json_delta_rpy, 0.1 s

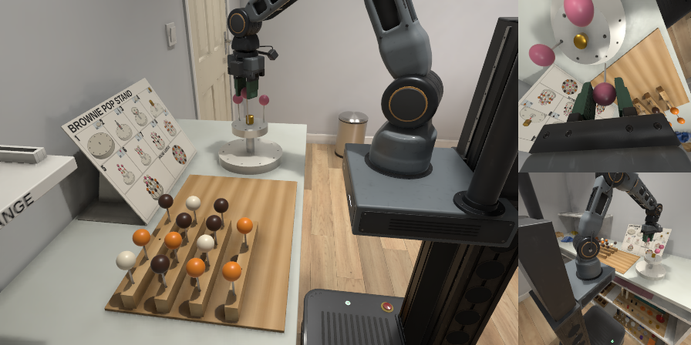R 468 -176 254, 1 1 -100, -85 53 0, 32. Base. Camera 295 760 539, 13 -85 -50, -99 -14 -1

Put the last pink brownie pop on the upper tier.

{"arm": {"position": {"x": 0.5, "y": -3.8, "z": -5.4}, "grip": 0.31}}
